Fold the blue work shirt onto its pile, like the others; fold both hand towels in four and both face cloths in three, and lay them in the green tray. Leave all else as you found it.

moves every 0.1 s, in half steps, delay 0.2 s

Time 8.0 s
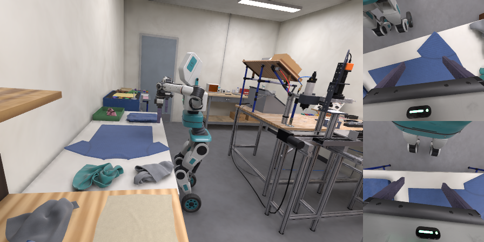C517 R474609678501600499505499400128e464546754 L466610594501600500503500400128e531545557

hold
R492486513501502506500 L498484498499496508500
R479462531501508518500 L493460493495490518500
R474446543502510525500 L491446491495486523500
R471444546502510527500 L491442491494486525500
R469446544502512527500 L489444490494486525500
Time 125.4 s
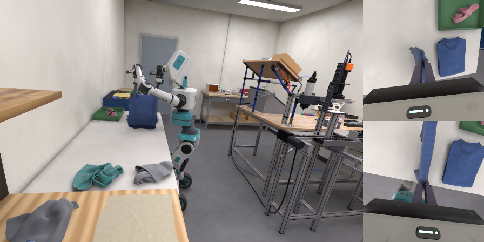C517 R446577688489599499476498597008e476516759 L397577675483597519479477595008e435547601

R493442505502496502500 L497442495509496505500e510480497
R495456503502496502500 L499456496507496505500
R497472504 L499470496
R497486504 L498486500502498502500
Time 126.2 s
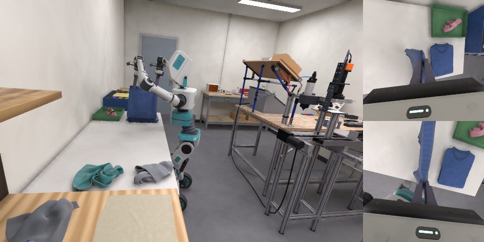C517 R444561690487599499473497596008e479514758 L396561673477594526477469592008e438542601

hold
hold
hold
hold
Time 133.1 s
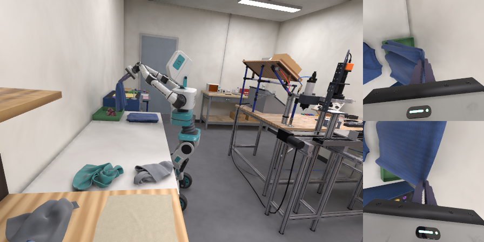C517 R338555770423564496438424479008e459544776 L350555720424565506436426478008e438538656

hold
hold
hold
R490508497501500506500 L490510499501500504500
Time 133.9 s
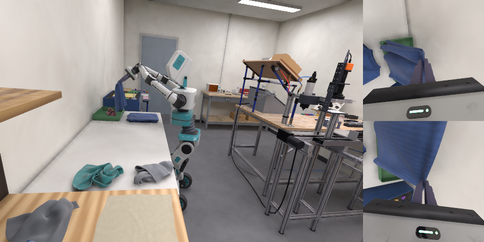C517 R336557770420560497442421480008e459547781 L347558720421561505440423477008e435540653

R498554498 L498554500e488510482
R504554501500500498500 L504556501500500498500
R508556503501500496500 L510556501499500494500
R520552505499500492500 L520552503499500490500
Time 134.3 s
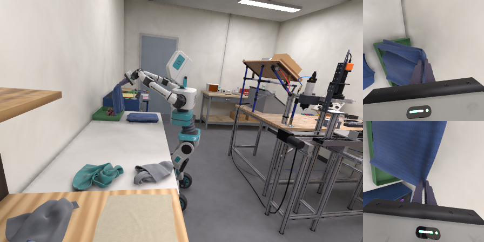C517 R334568769416555497447418480008e461553788 L344569719417556505445420477008e432544648

R533546507500500486500 L532544505500500486500
R545532509500500484500 L545532509500500484500
R553522512500500484500 L553522510500500484500
R559514513500498484500 L557514512502502484500
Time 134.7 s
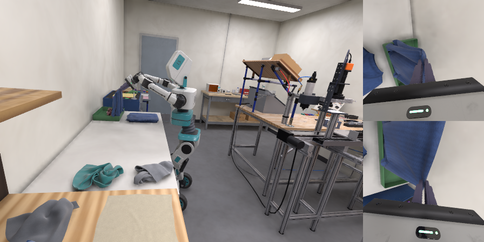C517 R339579771421561497440422480007e464555794 L349580720422563505438425478008e431547647

R559512511501498482500 L559510513505502482500
R559510509501500482500e525484520 L559508511503502482500
R559508509500500484500 L559508509503502482500e505488497
R561506513501500482500 L559508511505502482500
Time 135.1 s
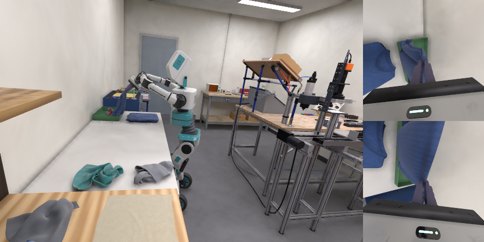C517 R352583773429570497431430479007e470553800 L362584723431572508429433477008e431546646

R559508513501500482500 L559508511505502480500
R557512510501500482500 L557512510503502482500
R557516510500500484500 L557516510502502484500
R555522510500500484500 L555522510502502488500
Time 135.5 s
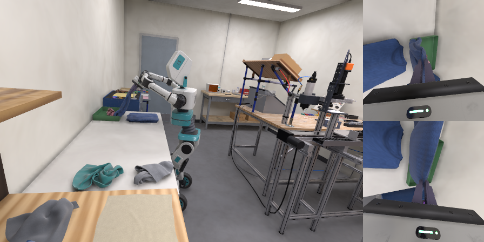C517 R365585776438579498423439479007e475552804 L375586726441580511420444477008e431545645

R551530511500500486500 L551528509501500490500
R547536511500500486500 L547534509501500490500
R543538510500500486500 L543536510501502490500e496508499
R541540508500500488500 L541538510501502490500e496508499
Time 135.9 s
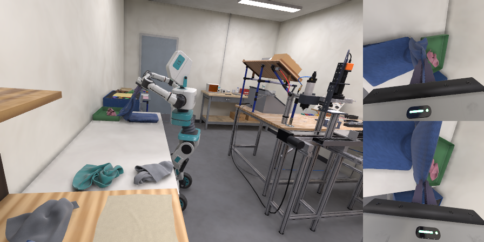C517 R376590778447585498417448479007e480553809 L387591728448584513416451477007e431546645

R541542508500500488500 L541542508501500490500e494516501
R539544508502500488500 L539544510501500490500e494518501
R537542507502500488500 L537544509501502490500e494518501
R539542508500500488500 L539544508501502490500e494518501
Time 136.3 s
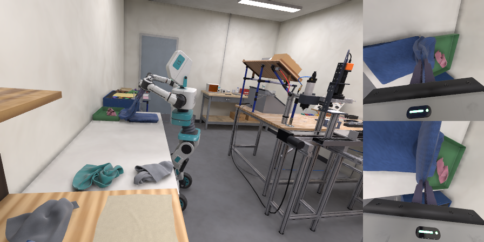C517 R386600780455589498413455479007e484556812 L396600730454587514413457477007e430549646

R539544508500500488500 L539544508501502490500
R539544510500500488500 L539542508501502490500
R539544508500500488500 L541542508501500490500
R543542508500500488500 L541540508501500490500
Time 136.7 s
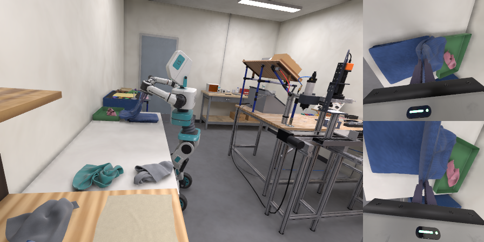C517 R394609782462593498409463479007e487559816 L405610732460590516409464478007e428553646

R543540508502500488500 L541540508499502490500
R543540508502500488500 L543540508499502490500
R543540508500500488500 L543540508499500490500
R543540510500500488500 L543538508499500490500
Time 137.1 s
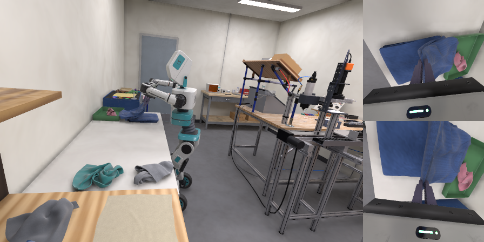C517 R403619784471596499407471479007e491562818 L414619734467593516407470478007e427558649

R543540510500500488500 L545540509497502490500e502514516
R541540508500500488500e519506509 L545540509497502490500
R542540506499500490500 L543540508499500490500
R542538506499500490500 L541540508499500490500
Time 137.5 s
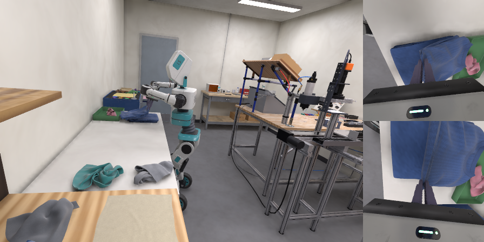C517 R413628786479598499404479479007e495564821 L424628736474595515405477479007e428562652

R541538508502500488500 L541538510499502490500
R533530507501500490500 L533530507499502492500
R524520503499500494500 L524520503501500494500
R512510502499500496500 L514510502501500496500
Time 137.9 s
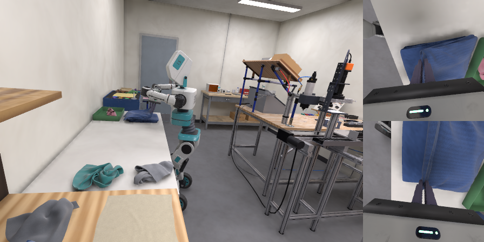C517 R422636788486599499403487479007e499567822 L433637738480597515403484480007e428567655

hold
hold
R500500500
hold
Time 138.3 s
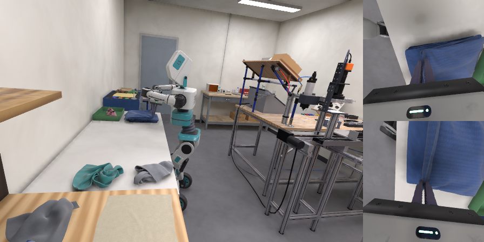C517 R424638788489599499403489479007e499567822 L435639738482597515403485480007e428568656

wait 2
R506504503 L506504501
R512508504502500502500 L512508502498500500500
R518512505501500504500 L518512503498500502500
R521514507499500506500 L520514503498498502500
